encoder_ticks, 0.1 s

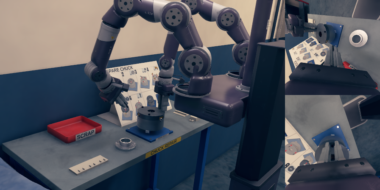R joints -28 35 25 109 -1 11 -46, 354 -35 125, 0 0 -100, -96 26 0, 17. L joints 30 30 38 95 50 55 -71, 374 208 191, 2 -71 -71, -2 71 -71, 4. Torso joints 867. Base. Camera -486 1050 616, 64 -71 -30, -73 -68 7
1733,2445,2338,3287,2034,2171,1526,17,2386,2386,2475,3128,2612,2673,1241,4,867,0,0,2048

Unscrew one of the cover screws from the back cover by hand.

1734,2444,2344,3280,2040,2174,1850,17,2386,2386,2475,3128,2612,2673,1241,0,867,0,0,2048
